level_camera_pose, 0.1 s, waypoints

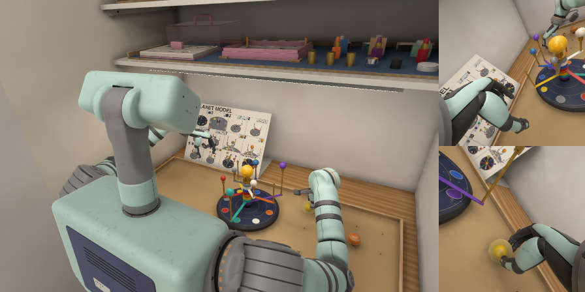R 302 689 785, 0 100 0, 22 -1 97, 19, tips 14 25 102, 19 58 104, 5 57 103. L -83 542 946, 8 98 -15, -89 0 -46, 32, tips 13 -9 105, 13 -69 105, 5 -36 63. Base. Camera 737, -3 48 88, 100 6 0
R575672446500600500522499597019t500500500i500500500m500500500 L479635487508598485411500454032t500500500i500500500m500500500 B500500500

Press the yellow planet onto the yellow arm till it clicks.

R575673446500600500522500597012t500502500i500496500m500496500 L479635487508599485412500453033t500501500 B500501500
